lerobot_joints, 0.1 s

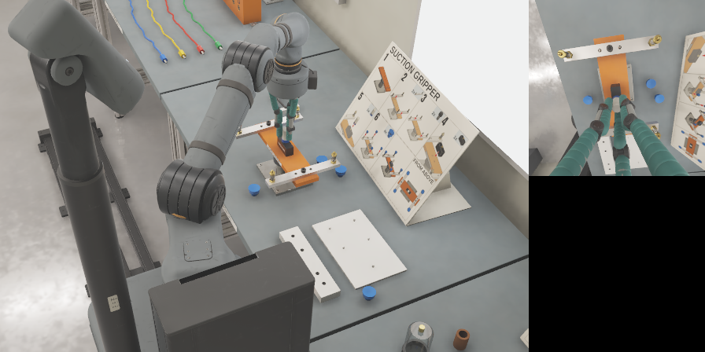R joints 16 31 59 50 -24 83 74, 547 -409 152, 0 0 -100, 57 -82 0, 16. Torso joints 849. Base. Camera -695 229 1273, 67 -31 -67, -42 -91 0
{"j1.pos": 16.0, "j2.pos": 31.5, "j3.pos": 59.4, "j4.pos": 50.1, "j5.pos": -24.0, "j6.pos": 83.5, "j7.pos": 74.1, "grip.pos": 13, "t1.pos": 848.9, "forward.pos": 0.0, "left.pos": 0.0, "turn_left.pos": 0.0}

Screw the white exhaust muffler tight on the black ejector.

{"j1.pos": 12.7, "j2.pos": 35.5, "j3.pos": 61.3, "j4.pos": 46.9, "j5.pos": -24.8, "j6.pos": 85.2, "j7.pos": 101.5, "grip.pos": 0, "t1.pos": 848.7, "forward.pos": 0.0, "left.pos": 0.0, "turn_left.pos": 0.0}
